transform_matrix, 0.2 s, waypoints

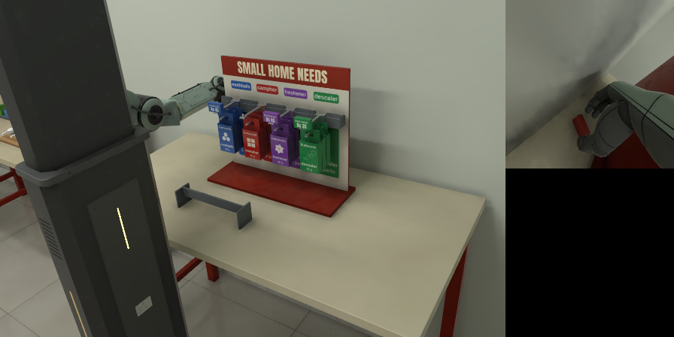R -18 -716 809, -16 -1 -99, -94 -30 15, 50, tips 19 22 148, 30 91 150, 8 91 150, -13 49 80. Base. Camera -966 440 1522, 58 -66 -47, -78 -62 -9
matrix: 0.297 -0.942 -0.157 -0.018 -0.954 -0.299 -0.011 -0.716 -0.037 0.153 -0.987 0.809; gripper: 0.050; thumb: 0.019 0.022 0.148; index: 0.030 0.091 0.150; middle: 0.008 0.091 0.150; ring: -0.013 0.049 0.080
base: 0.000 0.000 0.000

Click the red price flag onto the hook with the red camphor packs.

matrix: 0.297 -0.942 -0.158 -0.023 -0.954 -0.299 -0.012 -0.716 -0.036 0.154 -0.987 0.810; thumb: 0.020 0.022 0.148; index: 0.030 0.090 0.150; middle: 0.008 0.090 0.150; ring: -0.013 0.048 0.080
